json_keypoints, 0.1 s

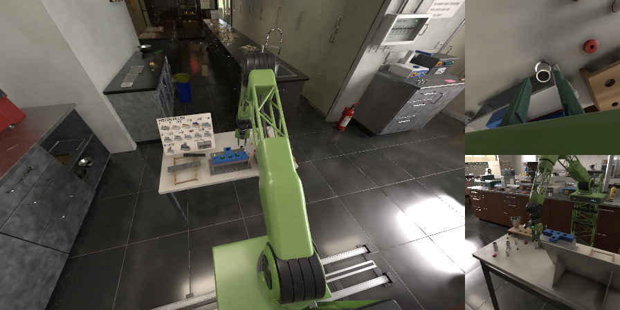R 916 -74 91, -1 0 -100, -23 -97 0, 42. Base. Camera 19 179 938, 68 -13 -72, -19 -98 0
{"arm": {"points": [916.9, -74.1, 210.5, 923.1, -44.0, 90.4, 909.1, -104.7, 90.6]}, "base": [0.0, 0.0, 0.000]}

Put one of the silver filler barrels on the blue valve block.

{"arm": {"points": [915.8, -74.0, 206.4, 922.7, -44.2, 86.2, 908.7, -105.0, 86.5]}, "base": [0.0, 0.1, 0.000]}
